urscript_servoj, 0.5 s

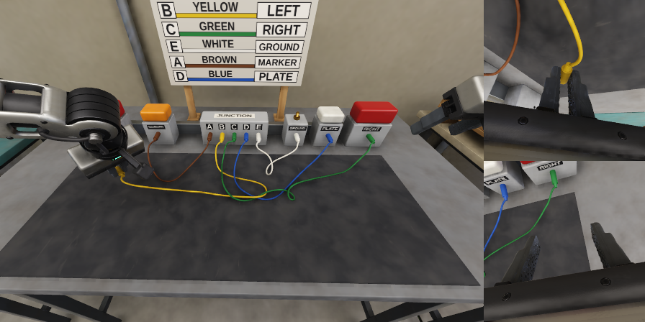R joints 124 83 -108 116 -97 77 34, 449 -384 172, 50 -1 -86, -2 -100 0, 66. L joints 116 51 -125 120 -111 82 117, 445 288 61, 34 37 -87, -73 68 0, 12. Torso joints 350. Base. Head 0 43. Camera 123 0 387, 73 0 -68, 0 -100 0
servoj([2.1637, 1.4565, -1.8864, 2.0168, -1.6861, 1.3480, 0.5939]) # right
rq_move(103) # right
servoj([2.0207, 0.8980, -2.1800, 2.1010, -1.9389, 1.4358, 2.0403]) # left
rq_move(228) # left
set_torso([0.350])
set_base([0.000, 0.000, 0.0000])
set_head([0.0008, 0.7494])

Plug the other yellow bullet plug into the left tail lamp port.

servoj([2.0315, 0.9479, -2.1901, 2.0964, -1.9623, 1.4018, 1.9428]) # left
rq_move(255) # left
